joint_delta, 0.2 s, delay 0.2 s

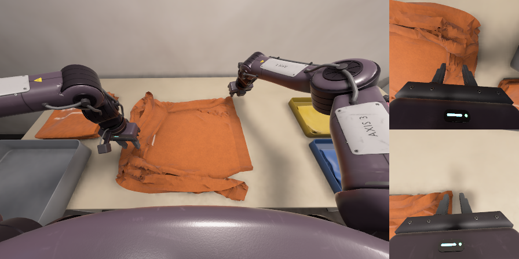R joints 94 19 -127 48 -43 9 -59, 749 -240 48, 44 0 -90, 15 -99 8, 26. L joints 118 60 -121 126 -76 7 -29, 384 237 114, 0 0 -100, 3 100 0, 40. Torso joints 688. Base. Head 0 55. Camera 127 -13 591, 57 1 -82, 0 -100 -1

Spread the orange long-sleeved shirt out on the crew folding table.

R549550530569431493563500 L512526505587487492580500 B500500500
